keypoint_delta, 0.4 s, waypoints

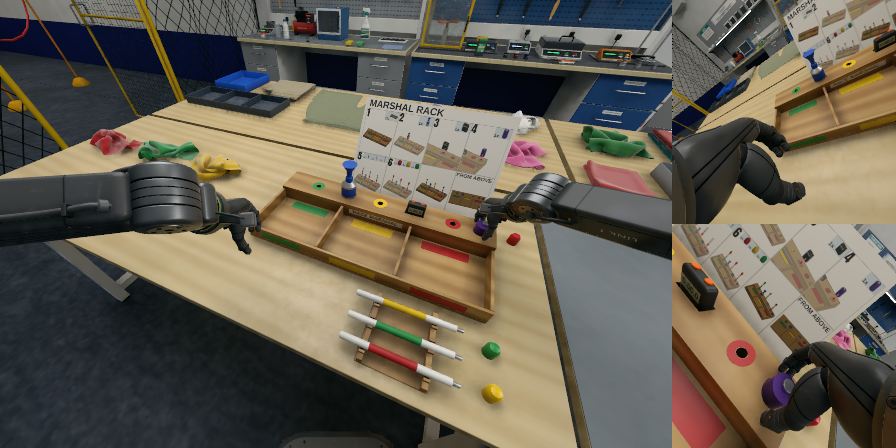R 376 453 438, 0 100 0, 22 0 98, 52, tips 13 7 105, 20 71 106, 5 72 106, -9 35 52, -18 33 47. L -163 351 313, 9 100 0, 0 0 -100, 42, tips 13 -12 105, 20 -67 105, 5 -67 106, -8 -34 56, -18 -33 50. Base. Head 0 45. Camera 524, 0 71 71, 100 0 0

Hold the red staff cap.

R500488501498500494502500502t500499500i500500500m500501500r500500502l500499503 L501500500498499495498500504t500500500r500500499l500500500 B500500501
